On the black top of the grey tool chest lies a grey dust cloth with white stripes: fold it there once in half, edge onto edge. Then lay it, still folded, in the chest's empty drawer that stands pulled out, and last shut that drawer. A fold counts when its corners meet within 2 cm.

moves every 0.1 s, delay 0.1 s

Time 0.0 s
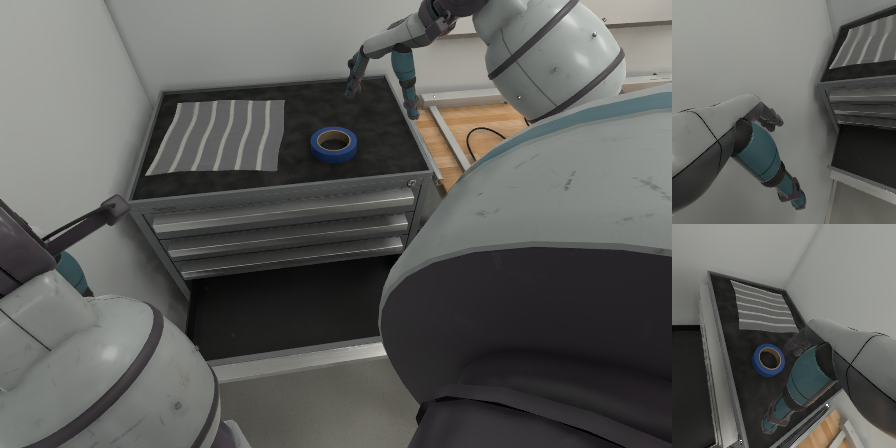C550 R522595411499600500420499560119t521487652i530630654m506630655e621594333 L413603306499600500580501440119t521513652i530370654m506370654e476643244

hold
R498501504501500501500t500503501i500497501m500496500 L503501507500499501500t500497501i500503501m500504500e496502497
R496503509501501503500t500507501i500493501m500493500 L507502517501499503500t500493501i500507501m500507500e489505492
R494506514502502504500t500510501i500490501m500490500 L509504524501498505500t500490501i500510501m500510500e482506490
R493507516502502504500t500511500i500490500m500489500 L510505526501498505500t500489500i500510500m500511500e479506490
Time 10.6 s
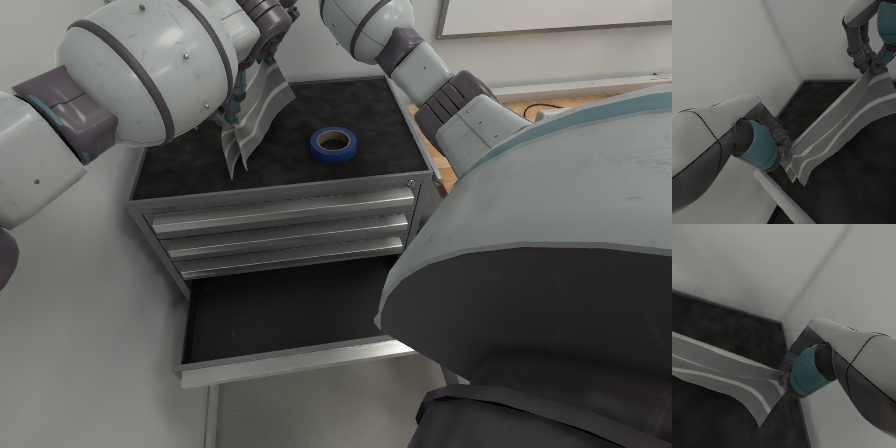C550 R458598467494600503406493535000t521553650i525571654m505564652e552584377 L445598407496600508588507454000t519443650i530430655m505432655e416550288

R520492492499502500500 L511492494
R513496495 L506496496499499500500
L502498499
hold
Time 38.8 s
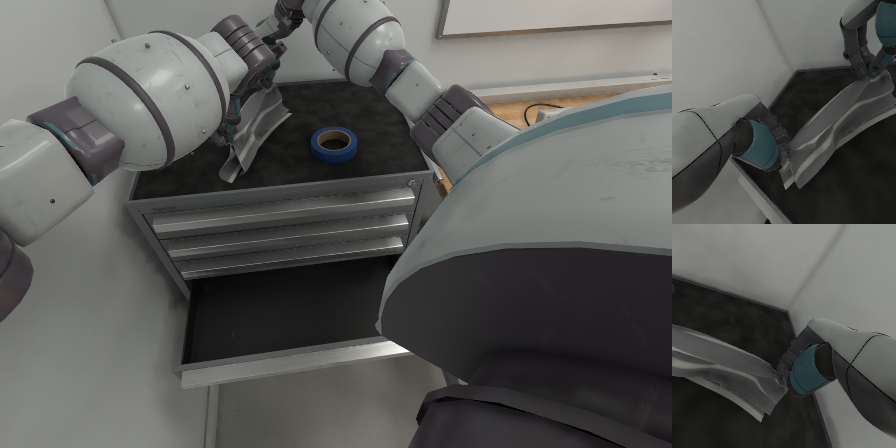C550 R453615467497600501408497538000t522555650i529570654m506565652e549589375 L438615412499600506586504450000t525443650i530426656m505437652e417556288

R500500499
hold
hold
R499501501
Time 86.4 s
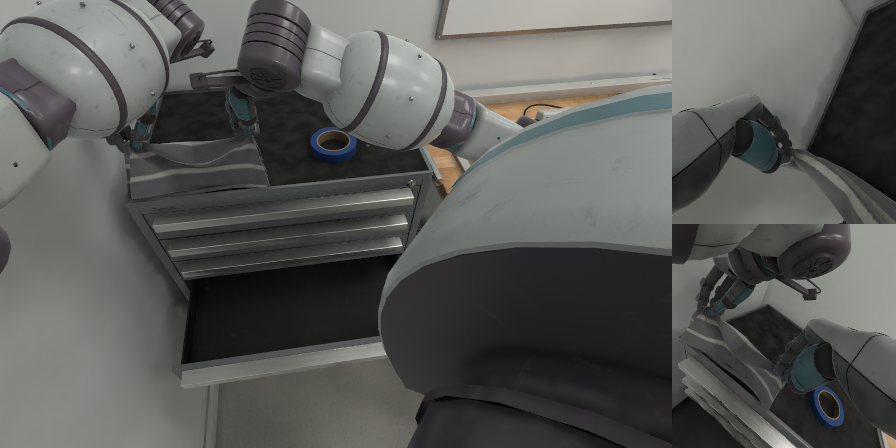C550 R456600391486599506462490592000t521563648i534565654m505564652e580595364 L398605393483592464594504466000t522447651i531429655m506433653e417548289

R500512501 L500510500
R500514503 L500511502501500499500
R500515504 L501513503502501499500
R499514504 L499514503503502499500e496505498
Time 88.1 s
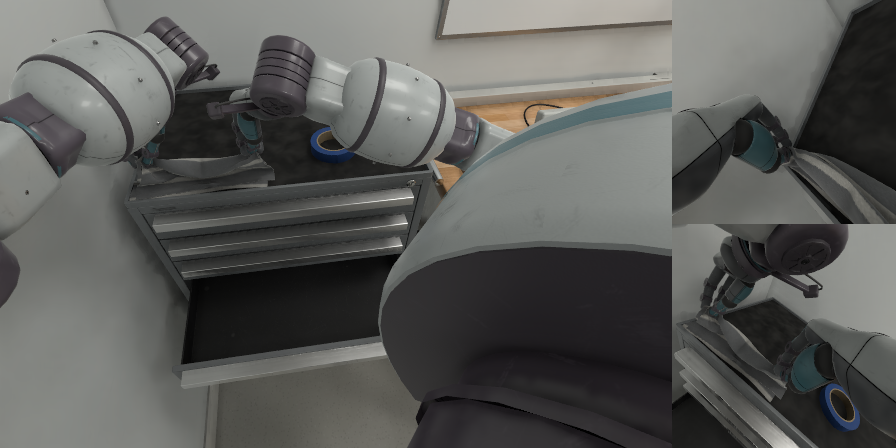C550 R456612395485599504459490591000t521563648i534565654m505564652e585598360 L398618396484595472592504461000t522447651i530429654m506433653e415554287

R499512529498493503500 L498518517505510497500t502488495i499512495m500504498
R497515533500493502500 L497518518505510497500t502484493i499515494m500505497
R496519534501494500500 L497516516505509497500t503480492i499517493m501506497
R496521533502495498500 L498513514505508498500t503477490i499520492m501507497
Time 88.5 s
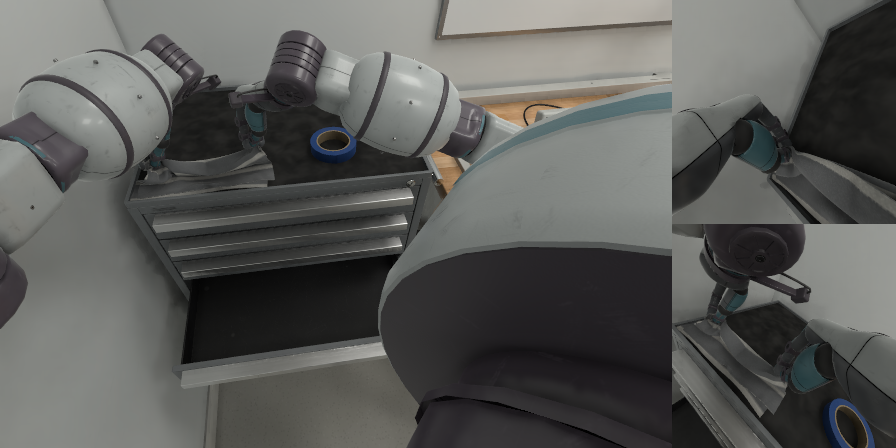C550 R455617406481598500450490586000t521563648i534565654m505563652e588596359 L397625403485597480586503449000t522447651i530429654m505434653e415559286

R496522530503497496500 L498509510504505499500t504473488i499522491m501508496
R495521527504498495500 L498505506502503499500t504470485i498524489m501510495
R495518521504499495500 L499502504t504473487i497522490m501509496
R497514515504500496500 Lt503479491i498518493m500507497
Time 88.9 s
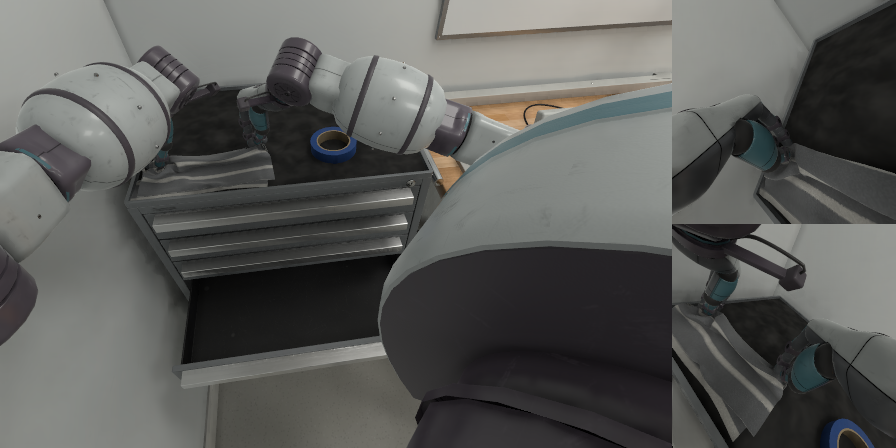C550 R453626419486599502445490583000t521563648i534565654m505563652e584597361 L396629408486598485582503442000t521446651i531430655m506433653e415561286

R499508508 L500501501501500500500t504486495i502514495m500506498
L500500500t504489497i502512496m500505498
Lt503489496
R500500500
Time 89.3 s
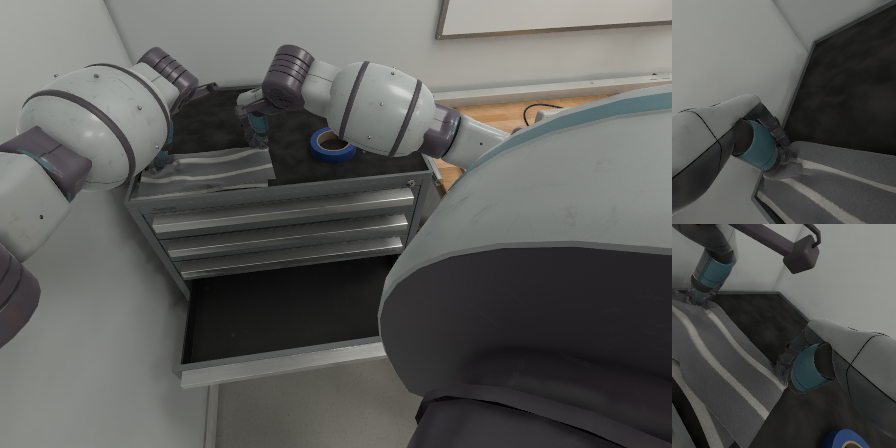C550 R453629424490599506444490582000t521563648i534565654m505563652e581598362 L396630409486598486581504442000t520447651i529429655m506432654e415562286

Lt503488496
Rt505522489
Rt503513494i496484492m501496498 Lt502493498i499509497m501503499
Rt501496501i496495497m501503500 L500499500t501502500i499504498m500500499
Rt500484505i497503500m501507502 Lt501508502i499500500m500497500
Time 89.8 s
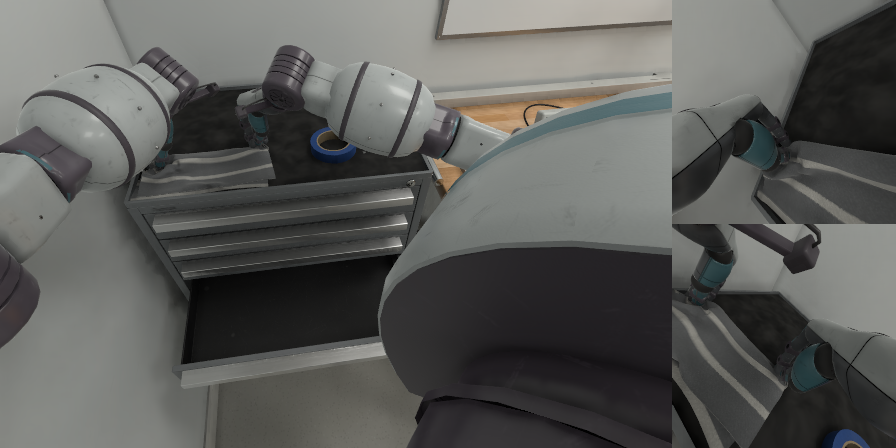C550 R453629424490599506444489582000t521563648i534566654m505564652e581598362 L396630409486598486581504442000t521447652i530429655m506432654e415562286

Rt500481505i498504500m501508502 Lt501508502
Rt500478506m500508503 Lt501507502m500497501
Rt500474507i499501500m500510504 Lt500504500i500499500m500498500
R500499500t500487502i498503500m500506501 L500499501t500503500i501497500m500497500
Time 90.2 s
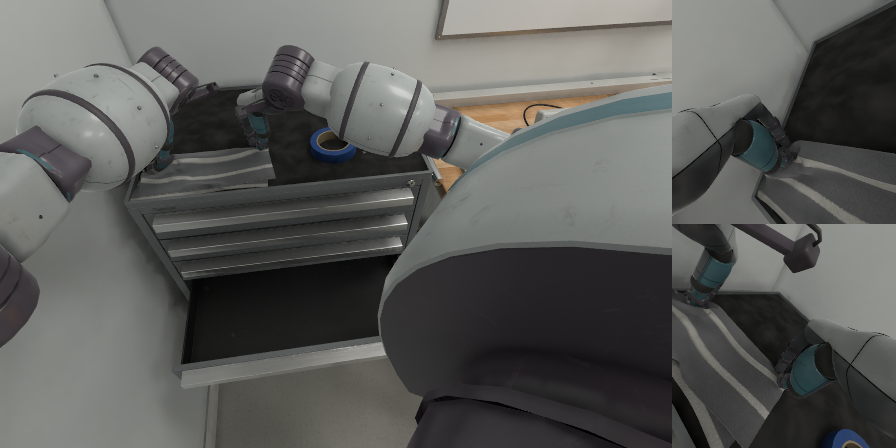C550 R453629424490599506444489582004t521546653i531571654m506571654e581598362 L396629409486598486581504442005t522455654i529429655m506429654e415561286

R500498500t500499500m500502500 Lt500500499i501499500m500499500
R500497500t500501499i499504500m500502499 L500497502t500503500i500496500m500497500
R500496500t500502499i500502500m500500499 L500497503t500501500i500499500m500499500
R500495500t500497500i500505500m500504500 L500495503t500505500i500495500m500495500
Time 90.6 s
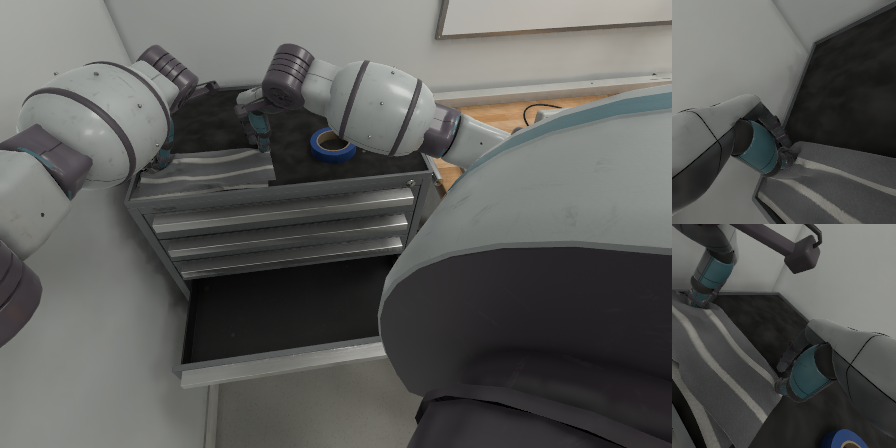C550 R453629424490599506444489582014t521540653i530574654m506575654e581598362 L396629409486598486581504442010t521457653i530427655m506426654e416561287

R500495500t500499500i500502500m500502500 L500494503t500502500i500499500m500499500
R500494499t500496500i500505500m500505500 L499493502t500505500i500496500m500496500
R501492498t500498500i500501500m500501500 L499493502t500501500i500499500m500499500
R502491495502501500500t500495500i500504500m500504500 L499492501t500504500i500495500m500495500
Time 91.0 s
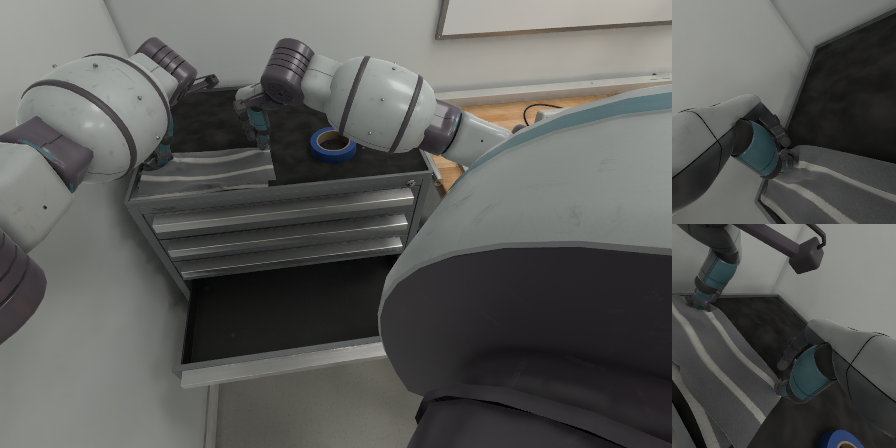C550 R452626424490599506444489582021t521538653i530579654m506579654e581597362 L396626411486598486581504442018t521461653i530423655m506423654e417560287

R504492491503501501500t500498500i500501500m500501500 L500492500t500501500i500499500m500499500
R506494486504501501500t500495500i500505500m500505500 L500493500t500504500i500496500m500496500
R508495483505502501500t500499500i500502500m500501500 L500495500t500502500i500499500m500499500
R508500480506502501500t500496500i500504500m500504500 L500496500t500505500i500495500m500495500
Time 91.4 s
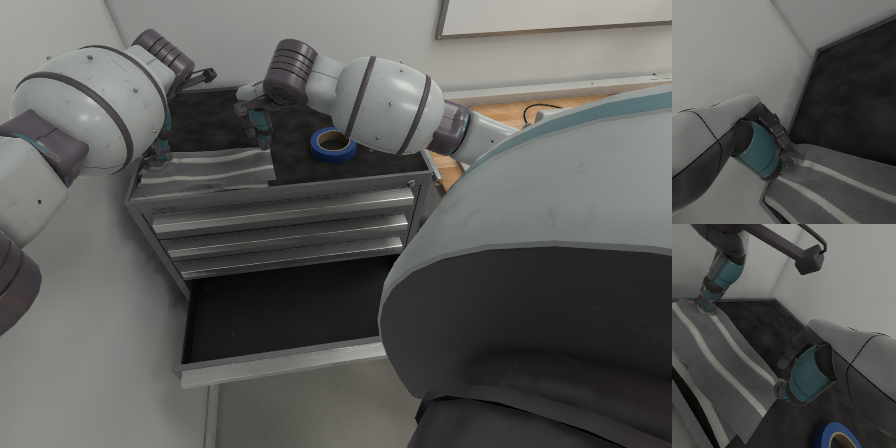C550 R454623419489599511446485583028t521534653i530582654m506582654e584596361 L396623411486598486581504442024t521464653i530420655m506420654e417558288

R508505480507502501500t500494500i500506500m500506500 Lt500507500i500493500m500493500e497496500
R506508483505501501500i500506500 L500500500t500508500i500492500m500492500
R505508488503501501500m500504500 L500502500
R502504495t500498500
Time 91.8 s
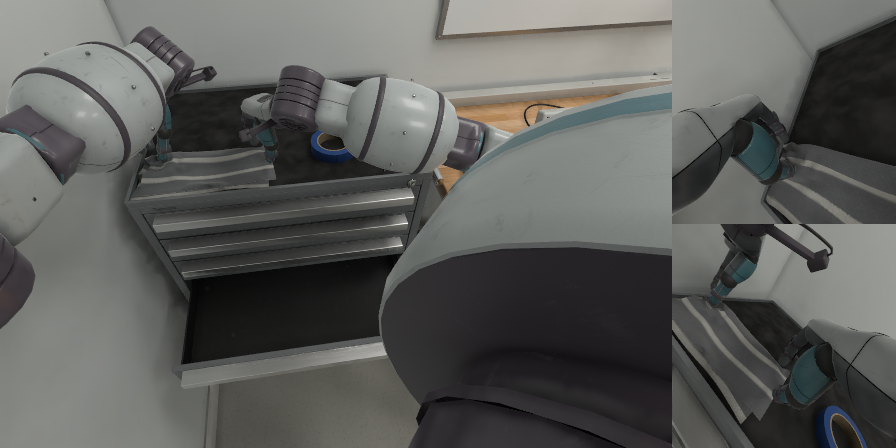C550 R458624412487597519448477582040t521528653i530588654m506588654e590597357 L396622410486598486581504442039t521472653i530412655m506412654e416557288

R501502499501500500500
hold
R500500500
R500501499
R500505499
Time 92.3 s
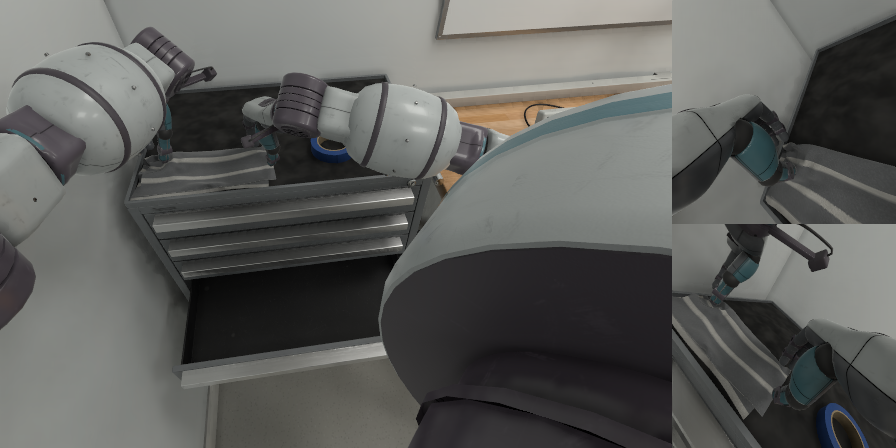C550 R458625411487597521449475582042t521527653i530589654m506589654e592598356 L396623410486598486581504442042t521473653i530411655m506411654e416557287

R500510499
R500512499
R500511499
R501508500e501500499
